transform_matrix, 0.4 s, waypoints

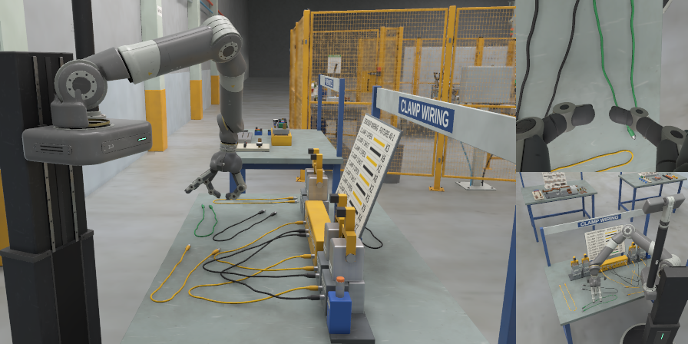R 178 542 933, -12 -2 -99, -98 -15 12, 18, tips 0 -22 158, 30 125 157, 0 19 160, -30 124 157. Base. Camera 933 -948 1409, -37 90 -22, 92 38 0
matrix: 0.151 -0.982 -0.115 0.178 -0.989 -0.149 -0.020 0.542 0.002 0.117 -0.993 0.933; gripper: 0.018; thumb: 0.000 -0.022 0.158; index: 0.030 0.125 0.157; middle: 0.000 0.019 0.160; ring: -0.030 0.124 0.157
base: 0.000 0.000 0.000

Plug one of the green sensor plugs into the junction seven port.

matrix: 0.249 -0.963 -0.106 0.076 -0.969 -0.247 -0.028 0.644 0.001 0.109 -0.994 0.919; index: 0.030 0.125 0.156; ring: -0.030 0.124 0.158
